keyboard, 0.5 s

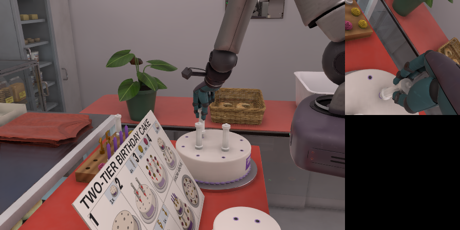R 92 362 980, 0 100 0, -31 0 95, 11, tips 15 32 124, 25 56 126, 6 59 125, -10 43 56, -22 41 51. Base. Camera 539, -1 35 94, 100 2 0

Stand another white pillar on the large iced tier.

> f12 x11
